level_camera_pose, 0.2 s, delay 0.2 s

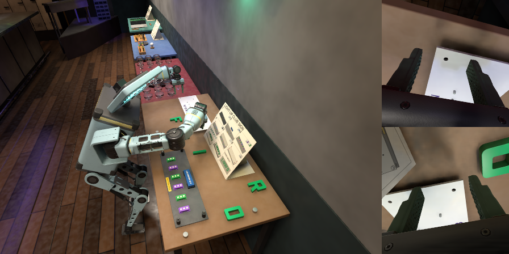R 30 935 1166, -7 97 25, -96 0 -27, 60. L -129 946 1716, 7 97 -24, 96 0 28, 60. Base. Camera 1018, -1 62 78, 100 2 0
R507734541493597525404500473060 L468737679507597476596500528060 B500500500

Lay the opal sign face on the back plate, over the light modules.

L468736679507597476596500528060 B516527489
